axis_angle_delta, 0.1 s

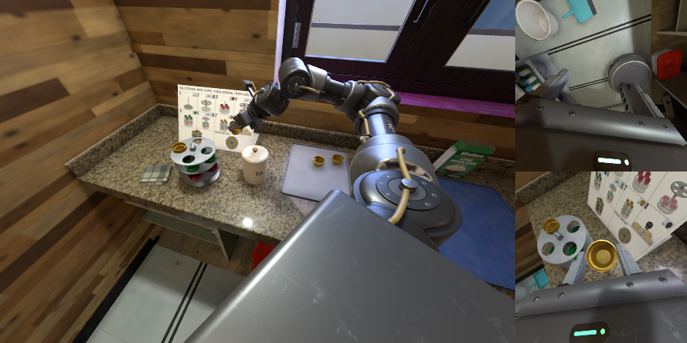R 589 -393 245, 74 13 -66, 17 -99 -1, 54. L 337 458 242, 0 0 -100, 0 -100 0, 110. Base. Head -43 47. Camera 108 -55 603, 50 -47 -73, -68 -73 0

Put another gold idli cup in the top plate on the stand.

right position: 4.7 3.1 -0.9; rotation: -0.22 0.76 -0.62 4.9; gripper: 4.4
left position: 0.0 0.0 0.0; rotation: -0.91 0.40 0.02 0.1
base: 0.0 0.0 0.0
head: 0.1 0.1
